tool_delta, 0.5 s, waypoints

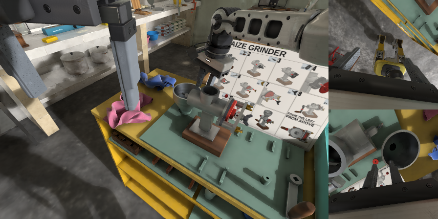R 137 305 458, -11 99 7, -61 -12 78, 28. L -95 101 143, 0 100 0, 98 0 -18, 110. Base. Camera 469, 0 67 74, 100 0 0

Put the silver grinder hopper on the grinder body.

R501502513506498485499 L500500500 B500500500
